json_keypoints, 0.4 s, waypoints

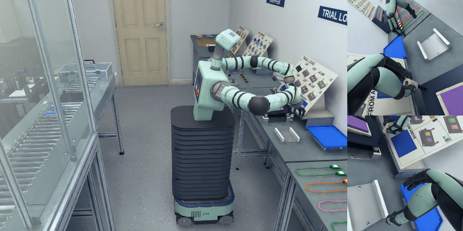R 473 -293 141, 0 0 -100, 85 53 0, 66, tips 13 0 105, 18 78 105, 3 78 105. L 519 -88 148, -1 1 -100, -26 96 1, 11, tips 13 -27 104, 18 -50 105, 4 -51 106. Base. Camera -231 -1599 877, 1 88 -47, 100 -3 -3
{"right": {"points": [472.9, -293.1, 260.6, 436.3, -315.7, 140.7, 509.1, -270.3, 140.6], "thumb": [12.6, -0.2, 104.6], "index": [17.6, 78.3, 105.5], "middle": [3.2, 78.1, 105.4]}, "left": {"points": [520.1, -88.7, 267.5, 515.4, -73.1, 147.7, 523.5, -102.8, 147.4], "thumb": [12.7, -26.8, 104.2], "index": [17.8, -49.7, 105.4], "middle": [3.6, -50.7, 105.6]}, "base": [0.0, 0.0, 0.000]}

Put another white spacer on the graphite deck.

{"right": {"points": [473.0, -291.6, 260.8, 436.4, -314.4, 140.8, 509.3, -269.0, 140.7], "thumb": [12.7, 0.2, 104.6], "index": [17.5, 78.7, 105.5], "middle": [3.2, 78.3, 105.4]}, "left": {"points": [519.5, -90.9, 265.8, 516.8, -81.5, 145.8, 522.1, -100.8, 145.8], "thumb": [13.7, -34.8, 101.2], "index": [17.8, -44.2, 103.4], "middle": [4.0, -45.8, 103.7]}, "base": [0.1, -0.9, 0.000]}
